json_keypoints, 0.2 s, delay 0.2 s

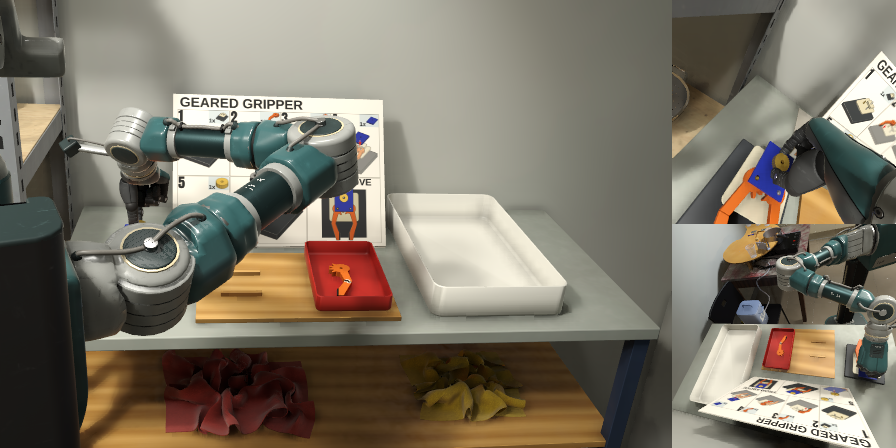R 563 -276 85, 1 0 -100, 92 -38 1, 11, tips 16 29 124, 15 65 126, 7 45 62, -10 43 56, -22 42 51. Base. Camera -683 12 656, 80 -45 -41, -46 -89 7
{"arm": {"points": [561.8, -276.4, 204.8, 548.8, -270.1, 84.6, 577.6, -282.1, 84.9], "thumb": [16.4, 29.1, 124.2], "index": [15.0, 65.5, 125.7], "middle": [6.6, 45.1, 62.3], "ring": [-10.1, 43.1, 55.7], "little": [-21.9, 41.6, 51.1]}, "base": [0.0, 0.0, 0.000]}

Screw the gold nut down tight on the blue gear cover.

{"arm": {"points": [561.2, -275.9, 204.8, 554.8, -271.8, 84.6, 572.6, -281.1, 85.0], "thumb": [16.3, 43.5, 120.0], "index": [18.1, 47.1, 119.6], "middle": [6.6, 45.2, 62.3], "ring": [-10.4, 42.5, 55.9], "little": [-21.3, 40.9, 51.3]}}
